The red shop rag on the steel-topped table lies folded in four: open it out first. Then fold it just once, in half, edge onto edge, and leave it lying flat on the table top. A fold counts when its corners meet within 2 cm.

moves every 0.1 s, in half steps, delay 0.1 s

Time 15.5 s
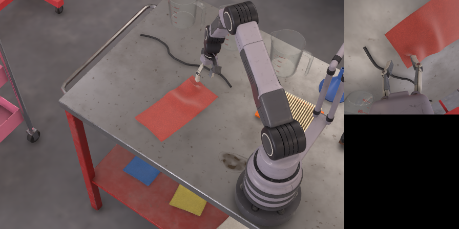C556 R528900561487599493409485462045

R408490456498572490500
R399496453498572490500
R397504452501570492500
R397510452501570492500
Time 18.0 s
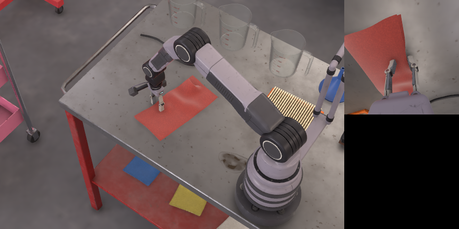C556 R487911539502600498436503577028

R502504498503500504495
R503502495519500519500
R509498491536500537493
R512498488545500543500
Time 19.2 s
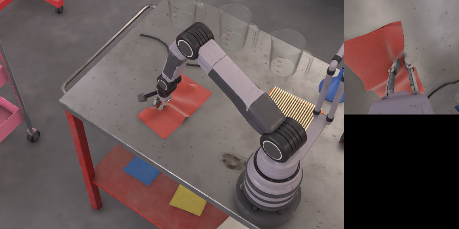C556 R488910538485598516438478576014

R493506509486500486492
R491504509497500496494
R491502509
R493500507
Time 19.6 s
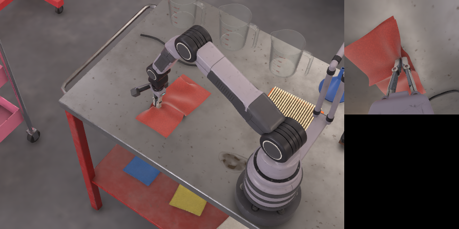C556 R487911540495600505437493577002

R495500505
R497500505
hold
hold
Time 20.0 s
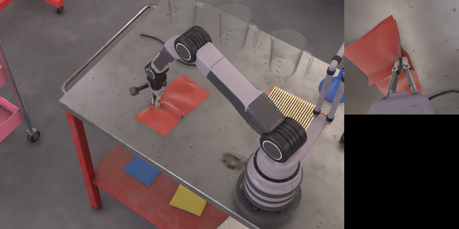C556 R486911541495600505437493577002

hold
R521480476505500505500
R542460449508500509500
R565456423510500513500
R580468406512500512500
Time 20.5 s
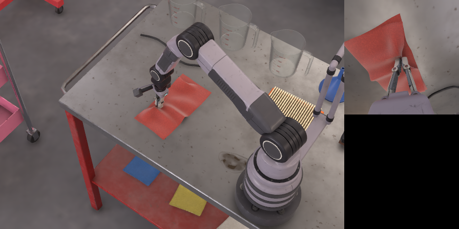C556 R490907536492599508437489577002

R592482394512500510500
R595494387510500511500
R594504390
R587514397501498504500
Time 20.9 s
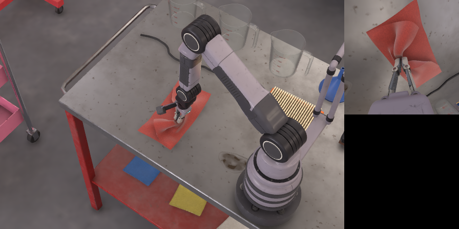C556 R507903515484597517439477575002

R573530415
R558540434496500499500
R541534453485500484500
R527520467475500472500
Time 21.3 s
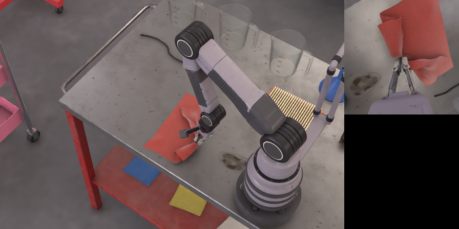C556 R522908496482597516438476575002

R512506484480500477500
hold
hold
hold
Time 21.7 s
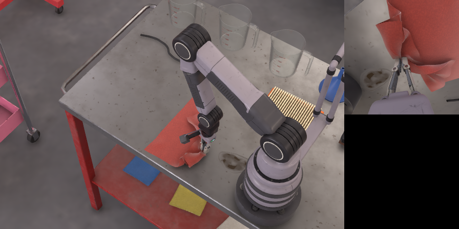C556 R526910492496600504436494577002

hold
hold
R517476493488500488500
R534454484478500477500
R549454478473500472500
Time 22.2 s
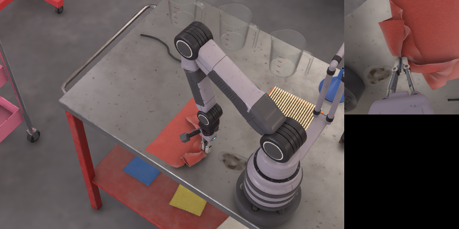C556 R528907491501600499436502577002

R562474470471500472500
R568500467474500476500
R564522469477500481500
R549538476484500488500
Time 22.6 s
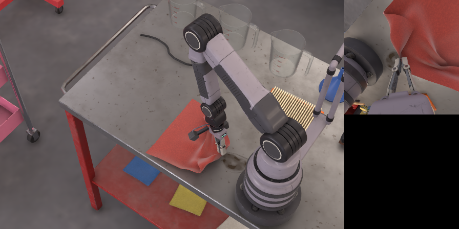C556 R541904485518596480439527574002

R532540485491500495500
R517526491496500499500
hold
hold
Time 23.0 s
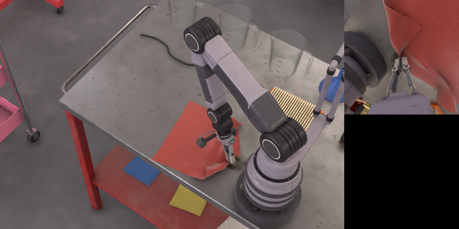C556 R547910482522594473440534572002

hold
hold
hold
hold
hold
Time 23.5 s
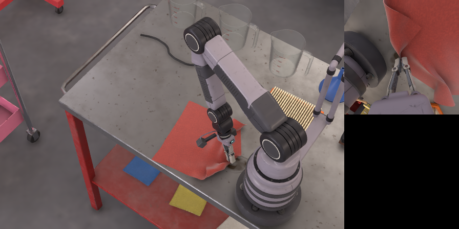C556 R546910482522594474440534572002

hold
hold
hold
hold
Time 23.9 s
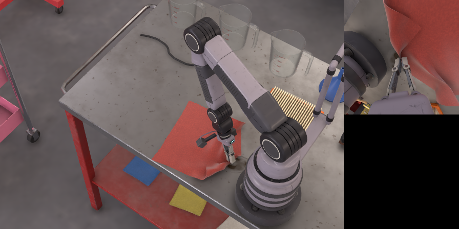C556 R546910482522594474440534572002

hold
hold
hold
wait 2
R500500500500500500513
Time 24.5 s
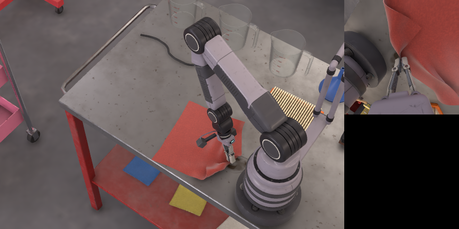C556 R546910482522594474440534572002

hold
hold
hold
hold
